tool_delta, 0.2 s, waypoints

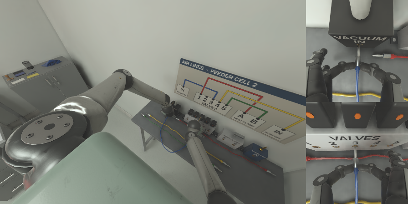R 331 763 399, 38 85 36, 80 -11 -58, 7, tips 0 -15 130, 23 78 145, 0 9 132, -23 79 145. L 143 761 543, 21 89 41, 78 10 -61, 7, tips 0 15 130, 23 -77 145, 0 -10 132, -23 -77 145. Base. Camera 804, 0 74 67, 100 0 0

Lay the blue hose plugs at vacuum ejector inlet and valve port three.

R506500500500500500493t500520485i500500500m500470475r500500500 L507500500500500500493t500490494i500500500m500516489r500500500 B500500500
